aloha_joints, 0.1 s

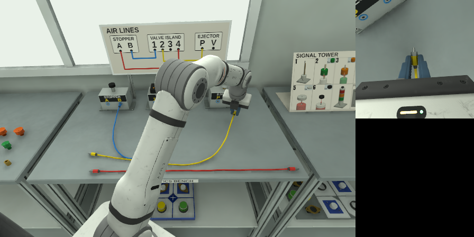R joints 8 33 84 5 46 -15, 720 -76 88, 30 2 -95, 7 -100 0, 13. Torso joints 370. Base. Camera -14 -224 648, 65 41 -64, 51 -86 -4
[0.135, 0.580, 1.458, 0.083, 0.807, -0.255, 0.12, 0.370, 0.000, 0.000, 0.000]

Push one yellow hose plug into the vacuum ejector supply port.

[0.091, 0.601, 1.421, 0.128, 0.835, -0.400, 0.00, 0.370, 0.000, 0.000, 0.000]
